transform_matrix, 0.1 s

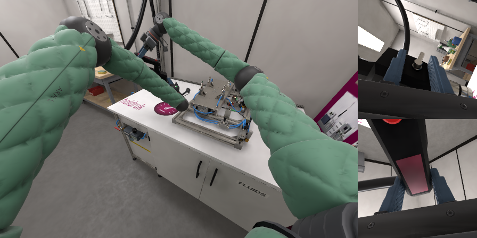R 927 15 453, 6 71 -71, -100 -2 -9, 41. L 948 -150 285, 91 20 36, 37 -1 -93, 36. Camera 154 -25 600, 76 -19 -63, -24 -97 0
right matrix: 0.078 -0.995 0.056 0.927 -0.708 -0.016 0.706 0.015 -0.702 -0.095 -0.706 0.453; gripper: 0.041
left matrix: 0.186 0.370 0.910 0.948 -0.979 -0.006 0.203 -0.150 0.080 -0.929 0.361 0.285; gripper: 0.036

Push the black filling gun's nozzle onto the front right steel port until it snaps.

right matrix: 0.102 -0.994 0.030 0.926 -0.704 -0.051 0.708 0.014 -0.702 -0.094 -0.706 0.457; gripper: 0.031
left matrix: 0.192 0.291 0.937 0.935 -0.979 -0.011 0.204 -0.153 0.069 -0.957 0.283 0.284
